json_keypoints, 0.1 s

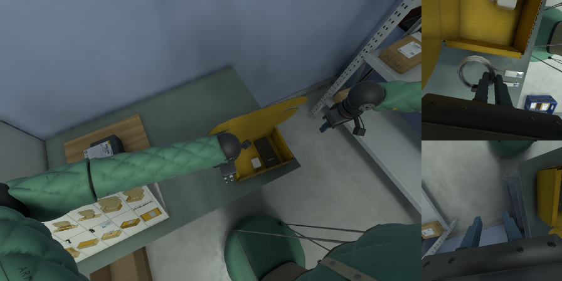R 432 -372 951, 0 0 -100, 13 99 0, 40. L 490 70 918, 0 0 -100, -98 19 0, 13. Base. Camera 323 188 1655, 36 -15 -92, -46 -89 -3
{"right": {"points": [431.5, -372.2, 1070.6, 427.8, -401.8, 950.6, 435.6, -342.7, 950.6]}, "left": {"points": [490.3, 69.5, 1038.0, 474.0, 72.8, 918.1, 506.1, 66.6, 918.0]}, "base": [0.0, 0.0, 0.000]}

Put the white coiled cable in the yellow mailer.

{"right": {"points": [431.4, -371.9, 1070.7, 427.7, -401.7, 950.7, 435.5, -342.5, 950.6]}, "left": {"points": [487.0, 33.2, 1036.5, 473.7, 36.4, 916.5, 500.0, 31.0, 916.5]}}
